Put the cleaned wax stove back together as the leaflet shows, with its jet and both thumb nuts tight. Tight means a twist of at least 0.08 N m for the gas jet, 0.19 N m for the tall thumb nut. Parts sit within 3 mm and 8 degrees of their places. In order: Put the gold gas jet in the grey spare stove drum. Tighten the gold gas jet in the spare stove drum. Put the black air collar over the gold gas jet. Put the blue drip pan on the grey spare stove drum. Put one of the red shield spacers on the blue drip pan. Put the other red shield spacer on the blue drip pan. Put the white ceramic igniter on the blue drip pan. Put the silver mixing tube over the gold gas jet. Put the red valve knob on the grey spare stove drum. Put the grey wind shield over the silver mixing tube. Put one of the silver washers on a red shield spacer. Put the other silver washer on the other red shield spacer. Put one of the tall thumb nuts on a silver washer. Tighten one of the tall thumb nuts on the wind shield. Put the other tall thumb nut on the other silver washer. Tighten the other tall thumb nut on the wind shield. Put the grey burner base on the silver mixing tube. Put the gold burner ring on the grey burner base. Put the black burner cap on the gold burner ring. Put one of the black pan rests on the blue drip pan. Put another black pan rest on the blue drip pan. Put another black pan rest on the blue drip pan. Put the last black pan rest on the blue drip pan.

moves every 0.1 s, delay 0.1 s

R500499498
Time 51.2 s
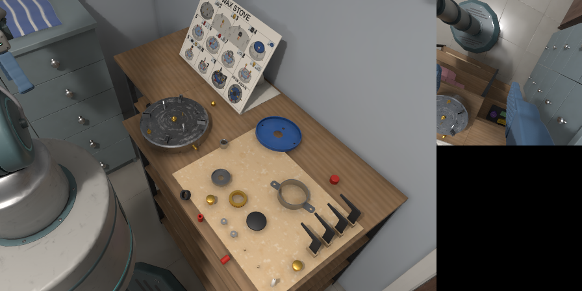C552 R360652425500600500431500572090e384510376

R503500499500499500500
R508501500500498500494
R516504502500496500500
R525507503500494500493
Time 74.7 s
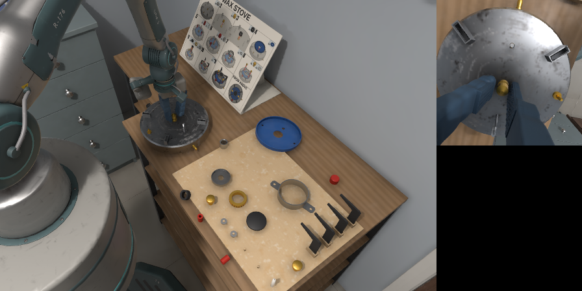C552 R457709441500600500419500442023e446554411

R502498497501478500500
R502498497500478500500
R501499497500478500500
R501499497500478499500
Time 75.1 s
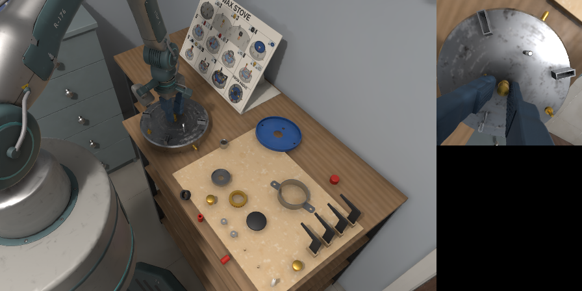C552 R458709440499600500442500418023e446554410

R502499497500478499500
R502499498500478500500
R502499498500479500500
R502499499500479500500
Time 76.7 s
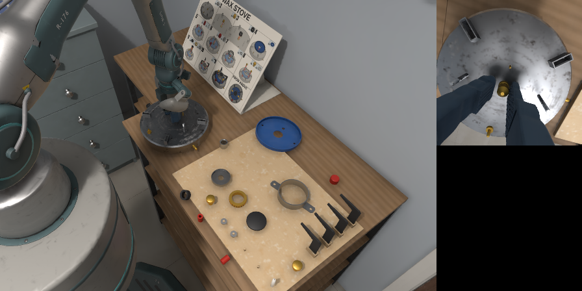C552 R461709440500600500565500424023e448555410

R501499500500487500500
R501499500500492500500
hold
hold
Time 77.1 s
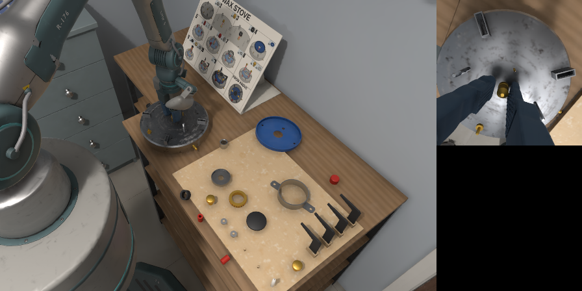C552 R461709440500600500575500434023e448555410

hold
R499499498501500500497
R499499498501500500493
hold
hold
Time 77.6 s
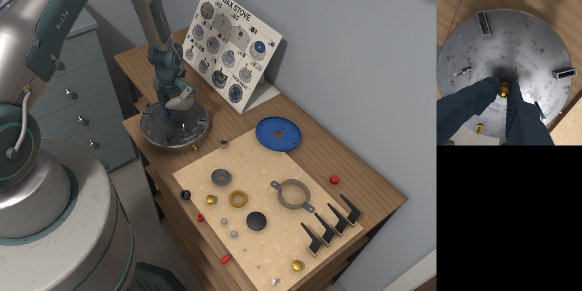C552 R461709440500600501575500434017e448555410

R500499499500500500496
hold
R500499499500500500496
hold
hold
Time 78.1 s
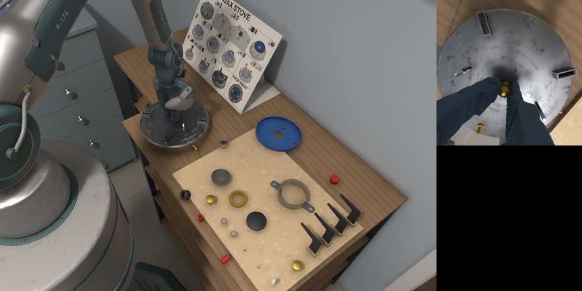C552 R461709440500600500575500434016e448555410

hold
R499500499500505500500
R499500498500511500500
R499500498500518500500
R498500498500524500500
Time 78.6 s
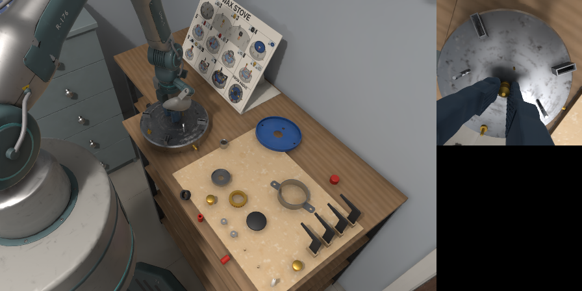C552 R461709440500600500564500423016e448555410

R498500498500527500500
R498500498500528501500
R498500498500528501500
R498500498500528500500
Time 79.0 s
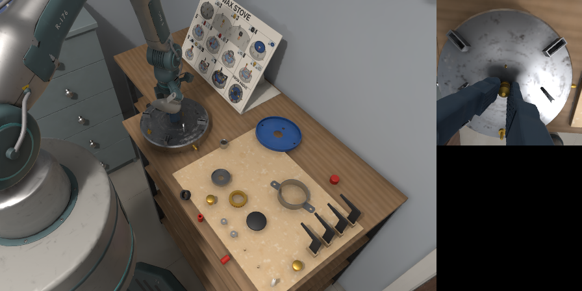C552 R460709440500600501529501404016e448555410

R498500498500529500500
R498500498500529500500
R498501499500529501500
R497501499500528501500
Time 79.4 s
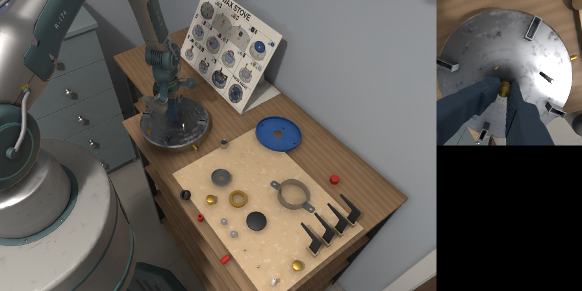C552 R459709440500600501486501401016e447554410

R498501499500528500500
R498501499500529500500
R498501499500529501500
R498501499500528501500
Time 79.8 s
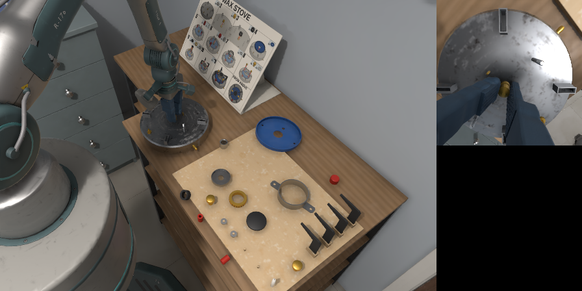C552 R458709440500600501447501415016e446554410

R498501499500529501500
R498502499500529500500
R498502499499529500500
R498502500500528501500
